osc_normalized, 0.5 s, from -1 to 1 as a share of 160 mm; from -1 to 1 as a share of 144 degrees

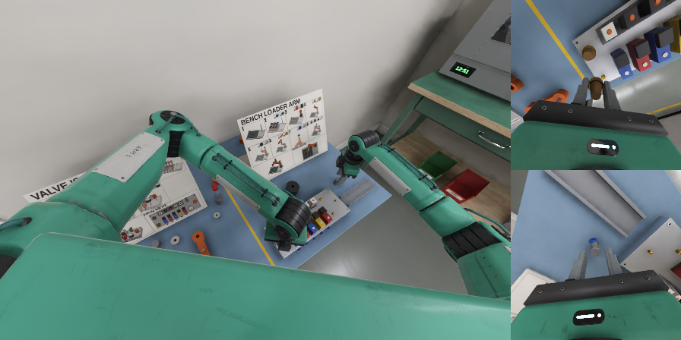R 619 -290 54, 0 0 -100, -100 6 0, 36. L 304 -51 93, 0 1 -100, 0 -100 -1, 28. Base. Camera 129 7 715, 58 8 -81, 14 -99 0

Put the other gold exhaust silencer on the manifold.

[-0.001, 0.003, 0.002, 0.000, 0.000, 0.000, 0.35, -0.018, -0.105, -0.207, 0.001, 0.001, -0.028, 0.67, 0.000, 0.000, 0.000]
